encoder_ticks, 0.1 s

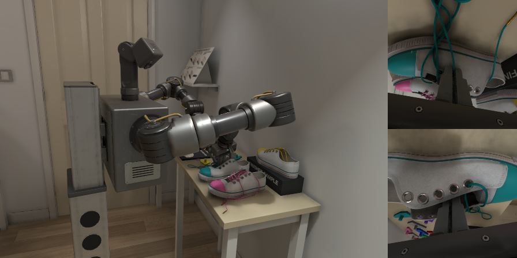R joints 106 17 -104 119 -53 -6 96, 466 -2 71, 17 40 -90, -98 -5 -20, 2. L joints 108 29 -117 126 -30 -11 -91, 463 37 73, 19 -60 -78, 98 4 20, 3. Torso joints 609. Base. Camera -154 -898 507, 45 86 -25, 89 -46 4
3249,2240,864,3398,1439,1979,3145,2,3277,2383,722,3481,1702,1924,1017,3,609,0,0,2048

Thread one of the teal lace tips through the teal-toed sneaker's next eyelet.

3251,2240,864,3406,1438,1969,3149,6,3277,2383,722,3481,1702,1924,1017,18,609,0,0,2048
